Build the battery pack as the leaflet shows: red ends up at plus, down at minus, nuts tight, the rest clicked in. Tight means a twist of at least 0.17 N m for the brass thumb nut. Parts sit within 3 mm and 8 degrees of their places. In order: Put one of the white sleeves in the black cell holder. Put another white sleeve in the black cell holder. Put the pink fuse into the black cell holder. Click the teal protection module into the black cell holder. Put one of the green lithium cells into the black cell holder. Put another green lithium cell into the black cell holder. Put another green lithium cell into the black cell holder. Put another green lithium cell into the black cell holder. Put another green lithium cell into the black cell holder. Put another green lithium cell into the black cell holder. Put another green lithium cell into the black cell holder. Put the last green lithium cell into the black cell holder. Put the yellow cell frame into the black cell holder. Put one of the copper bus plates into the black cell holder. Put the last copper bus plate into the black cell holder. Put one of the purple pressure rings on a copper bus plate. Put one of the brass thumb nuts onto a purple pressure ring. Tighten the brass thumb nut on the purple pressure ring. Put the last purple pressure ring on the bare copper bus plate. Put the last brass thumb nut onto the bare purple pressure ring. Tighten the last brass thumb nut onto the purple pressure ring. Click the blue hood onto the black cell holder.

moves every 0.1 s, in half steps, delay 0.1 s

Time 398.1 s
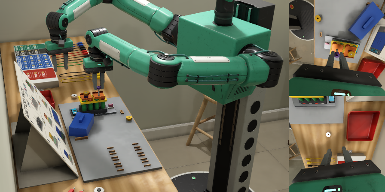C528 R415693685501600500412501452036e460624766 L459696650500600500405500468017e522643581

L502498501
hold
hold
L503500497
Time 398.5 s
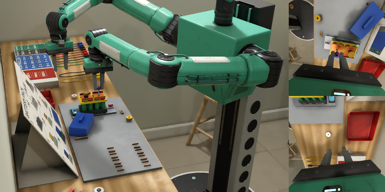C528 R415693685501600500412501452036e460624766 L459697650500600500405500468017e522643581

L503502497
L503504497
hold
hold
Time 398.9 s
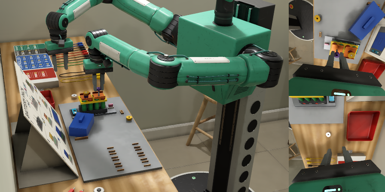C528 R415693685501600500412501452036e460624766 L459698650500600500405500468017e522643581

hold
L504500499
L503500497
L505502497
L503502497
L503504497
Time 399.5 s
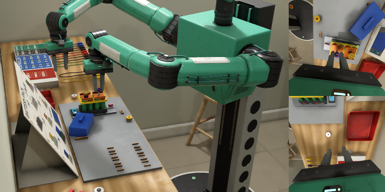C528 R415693685501600500412501452036e460624766 L459698649500600500405500468017e522644580

L502506500
L502508500
L504508499
L504510499
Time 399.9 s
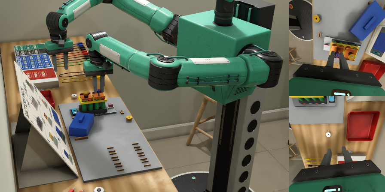C528 R415693685501600500412501452036e460624766 L459700649500600500405500468017e522645580

L502510501
L502508501
L502506501
L502504500
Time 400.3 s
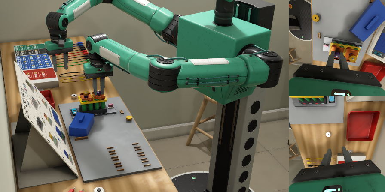C528 R415693685501600500412501452036e460624766 L459702649500600500405500468017e522646580

L502504500
hold
L502502500
hold
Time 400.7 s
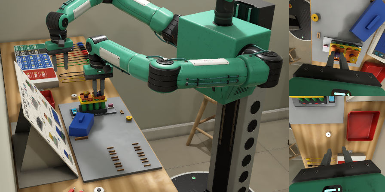C528 R415693685501600500412501452036e460624766 L459703649500600500405500468017e522646580

hold
hold
L502498500500500500514
L502498500500500500509
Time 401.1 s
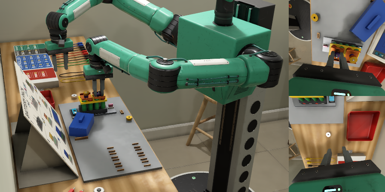C528 R415693685501600500412501452036e460624766 L459704649500600500405500468017e522647580

hold
hold
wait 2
L504490501
L504480501
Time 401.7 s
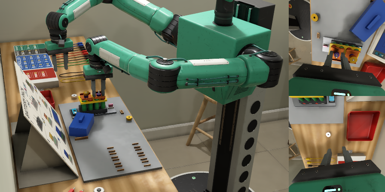C528 R415693685501600500412501452036e460624766 L459704649500600500405500468026e522647580

L502466501500500502500
L506458499500500502503
L524462488500498500500
L546478477500496500508
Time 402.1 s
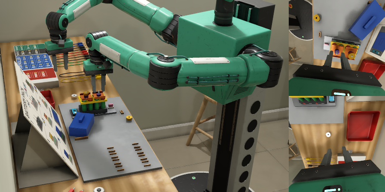C528 R415693685501600500412501452036e460624766 L459698650500600500405500468026e522643580

L568494466500496500500
L581506459500496500500
L583520460
L580534463
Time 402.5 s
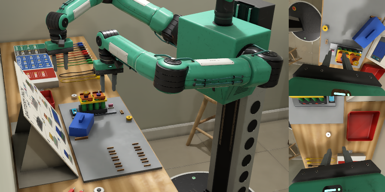C528 R415692685501600500412501452036e460624766 L472696643499600500406499465034e528642568

L571548469500498498500
L562554473500498498505
L547550481
L534546486500500500497
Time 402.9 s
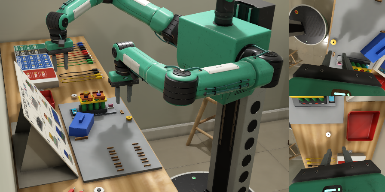C528 R415693685501600499412501452036e460624766 L486705636499600500407499464039e535646556

L521544491
L509540496
L504532499
L502520500
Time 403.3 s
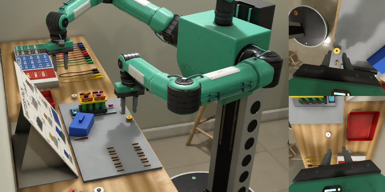C528 R415693685501600500412501452036e460624766 L491715634500600500407500464036e537652553

hold
L504502499
hold
hold
L504502499
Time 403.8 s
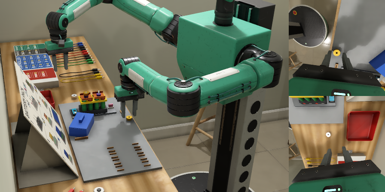C528 R415693685501600500412501452036e460624766 L491718634500600500407500464036e537653553

L505506497
L505510497
L504512499
L504510501
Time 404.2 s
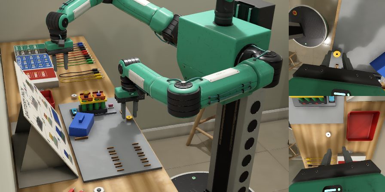C528 R415693685501600500412501452036e460624766 L491720633500600500407500464036e537654553

L504508501
hold
hold
L502498500500500500495
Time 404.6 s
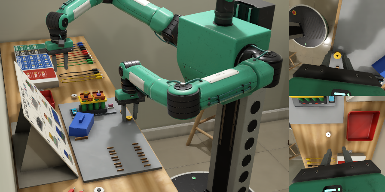C528 R415693685501600500412501452036e460624766 L492722634500600500407500464036e537655553

hold
L502498500500500500495
hold
L504498499500500500495
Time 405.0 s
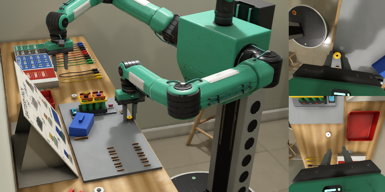C528 R415693685501600500412501452036e460624766 L492722634500600500407500464026e537655553

hold
L502498500500500500495
hold
hold
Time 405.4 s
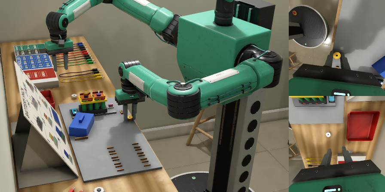C528 R415693685501600500412501452036e460624766 L492722634500600500407500464023e537655553

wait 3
L502496500
L502494500
L504488499
L504482499
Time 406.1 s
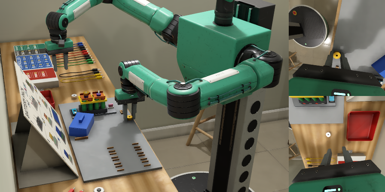C528 R415693685501600500412501452036e460624766 L492721634500600500407500464023e537655553

L502480500
L499478502
L491468504
L483456508
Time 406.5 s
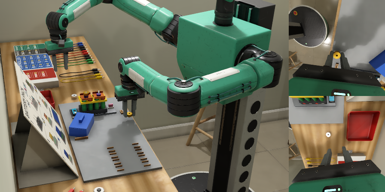C528 R415693685501600500412501452036e460624766 L491717634500600500407500464023e537653553

L478442511
L474432512
L471428515
L465432518
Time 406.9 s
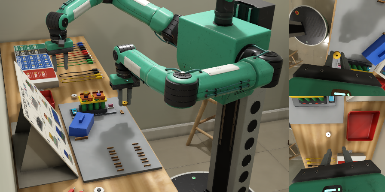C528 R415693685501600500412501452036e460624766 L485704636500600500407500464023e535647556

L458448522
L449464526
L441482528
L438494527
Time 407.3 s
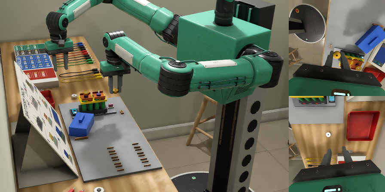C528 R415693685501600500412501452036e460624766 L475694641501600500407501464023e530642564

L438498527500500502500
L444498525
L457500520
L473504515
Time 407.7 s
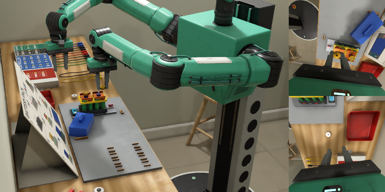C528 R415693685501600500412501452036e460624766 L462694647501600500407501464023e524642576

L488508509
L499510504
hold
L504502499
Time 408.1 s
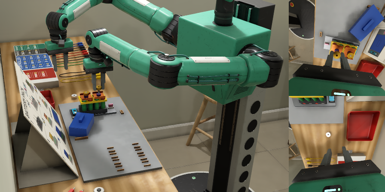C528 R415693685501600500412501452036e460624766 L459696649500600500407500464023e522643580

hold
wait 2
L502496501
L503496503
L503498503
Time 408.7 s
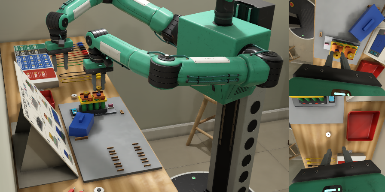C528 R415693685501600500412501452036e460624766 L459697649500600500407500464023e522643580

L502500501
L504502499
L504502499
L504502499
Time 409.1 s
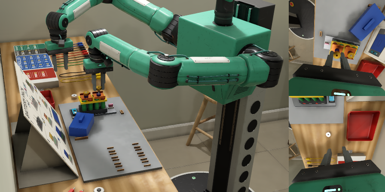C528 R415693685501600500412501452036e460624766 L459697650500600500407500464023e522643580

L502504500
L502504501
L502504501
L504504499
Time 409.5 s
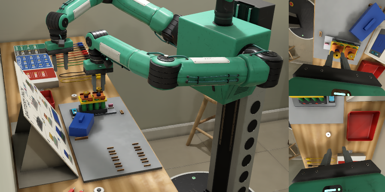C528 R415693685501600500412501452036e460624766 L459698650500600500407500464023e522644580

L504506499500500500505
L504506499
hold
L504502501
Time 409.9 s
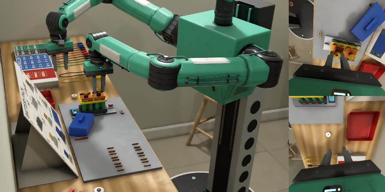C528 R415693685501600500412501452036e460624766 L459700650500600500407500464022e522645580

hold
L504498499
L504498501
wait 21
L504498501500506500500
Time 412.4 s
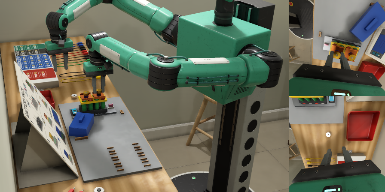C528 R415693685501600500412501452036e460624766 L459700649500600500407500464022e522645580

L504498501500518500500
L504498501500528500500
L504498501500532500500
L504498501500532500500
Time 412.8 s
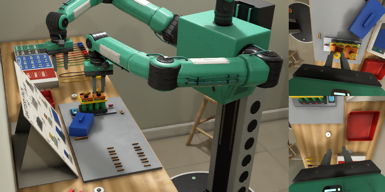C528 R415693685501600500412501452036e460624766 L459700649500600500402500478022e522645580

L502498501500532500500
L502498501500532500500
L502498501500532502500
L504498501500532500500
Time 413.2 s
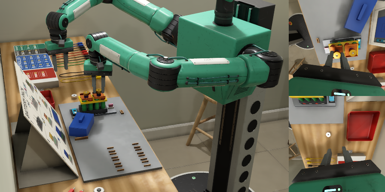C528 R415692685501600500412501452036e460624766 L459700649500600500400500501022e522645580

L504498501500532500500
L504498501500532500500
L504498501500532500500
L504498501500532500500
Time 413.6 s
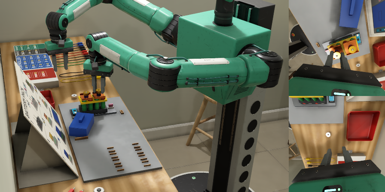C528 R415693685501600500412501452036e460624766 L459700649500600500403500524022e522645580

L504498501500532500500
L504498501500532500500
L502498501500532500500
L502498501500530500500
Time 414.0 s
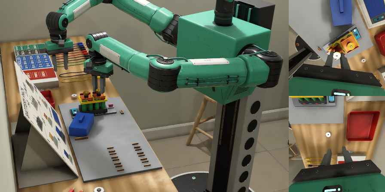C528 R415693685501600500412501452036e460624766 L460700649500600500411500546022e522646580

L504498501502532501500
L504498501502526500500
L504498501500514500500
hold
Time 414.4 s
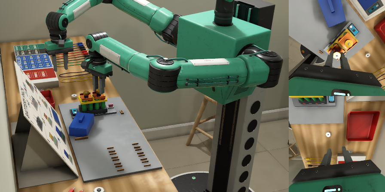C528 R415693685501600500412501452036e460624766 L460700649500600500422500563022e522646580

hold
L504498501500512500500
L504498501500540500500
L504498501500564500500
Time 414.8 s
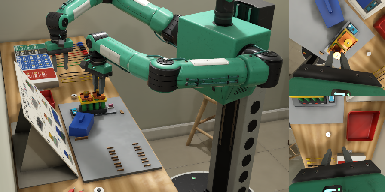C528 R415693685501600500412501452036e460624766 L460700649500600500428500569022e522646580

L504498501500572500500
L504498501500574500500
L504498501500574500500
L504498501500574500500
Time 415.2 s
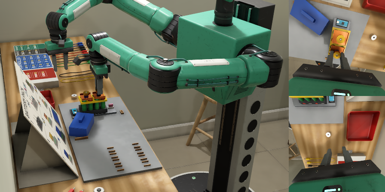C528 R415693685501600500412501452036e460624766 L460700649500600500472500596022e522646580

L504498501500574500500
L504498499500576500500
L504498501500562500500
L504498501500530500500
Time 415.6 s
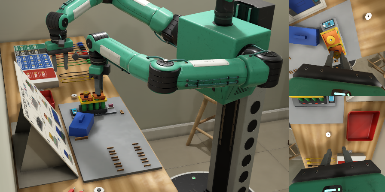C528 R415693685501600500412501452036e460624766 L460700649500600500525500597022e522647580

L504498501500508500500
hold
hold
L504498499500500500514
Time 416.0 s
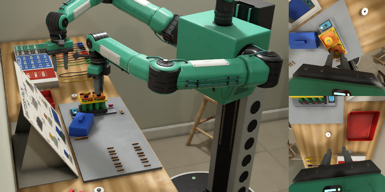C528 R415693685501600500412501452036e460624766 L460700649500600500533500594022e522647580

L504498499500500500513
hold
L502498500
hold
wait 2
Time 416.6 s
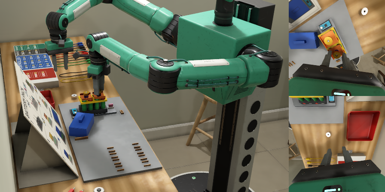C528 R415693685501600500412501452036e460624766 L460700649500600500533500594035e522647580

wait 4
L504498499500488500500
L502498500500464500500
L501498498500444500500
L502498500500438502500
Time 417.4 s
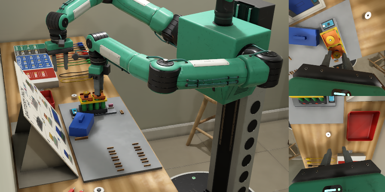C528 R415693685501600500412501452036e460624766 L460700649500600500516500599035e522647580

L504498499500438502500
L504498499500438500500
L502498500500436500500
L502498501500438500500
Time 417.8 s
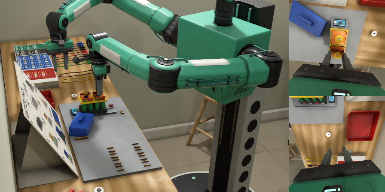C528 R415693685501600500412501452036e460624766 L460700649500600499470501595035e522646580

L502498501500438500500
L504498499500438500500
L504498499500438500500
L504496499500438502500
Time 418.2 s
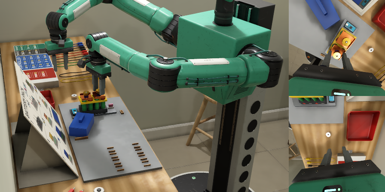C528 R415693685501600500412501452036e460624766 L460700649500600499430501572035e522646580

L502496500500438502500
L502498500500438500500
L502498500502436500500
L504498499500436500500
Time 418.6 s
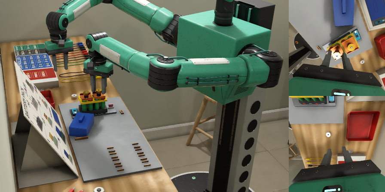C528 R415693685501600500412501452036e460624766 L459700649500600500406501533035e522645580

L504498499500438500500
L504498501500438500500
L502498500500438502500
L502498500500438502500
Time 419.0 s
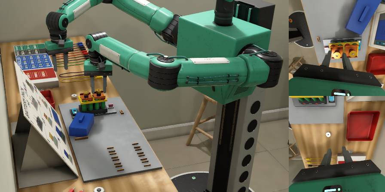C528 R415693685501600500412501452036e460624766 L459700649501600500401500487035e522644580

L504498499500438500500
L504498499500438500500
L502498500500438500500
L502498500500438500500
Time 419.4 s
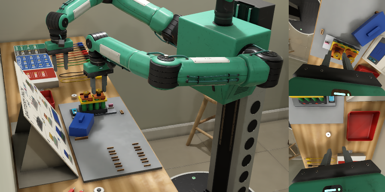C528 R415693685501600500412501452036e460624766 L460700649500600500417500444035e522644580

L502498501500438500500
L504498501500438500500
L504498499500436502500
L504498499500450502500
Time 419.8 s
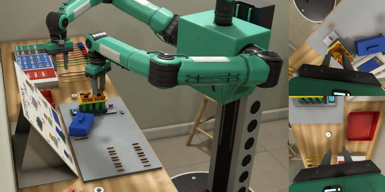C528 R415693685501600500412501452036e460624766 L459700649500600500451500413035e522643580

L504498499500474500500
hold
L502498500
L502498500500500500500
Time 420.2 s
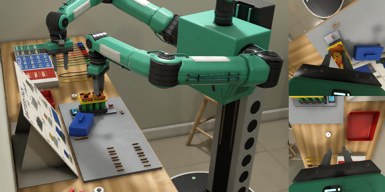C528 R415693685501600500412501452036e460624766 L460700649500600500467500406035e522642580

hold
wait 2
L502498500500500500496
hold
L504498499500500500496
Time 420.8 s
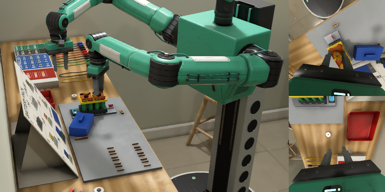C528 R415693685501600500412501452036e460624766 L459700649500600500467500405031e522642580

hold
L504498499500500502496
hold
L502496500500500500496
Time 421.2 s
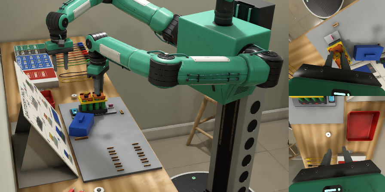C528 R415693685501600500412501452036e460624766 L459700649500600500467500405023e522642580

hold
L502496500500500500496
hold
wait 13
L504496501500514500500
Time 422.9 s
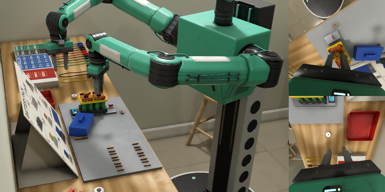C528 R415693685501600500412501452036e460624766 L460700649500600500467500406022e522642580

L504498501500546500500
L504498499500572500500
L504498499500580500500
L502496500500580500500
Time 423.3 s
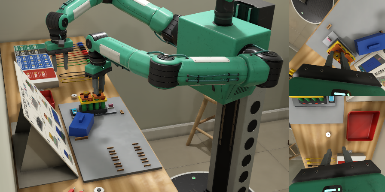C528 R415693685501600500412501452036e460624766 L459700649500600500435500424022e522643580

L502496501500582500500
L502496501500582502500
L504496501500580502500
L504498499500580500500
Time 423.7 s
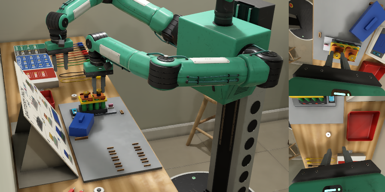C528 R415693685501600500412501452036e460624766 L459700649500600500404500473022e522644580

L504498501500582500500
L504498499500582500500
L502498500500582500500
L502496500500580500500
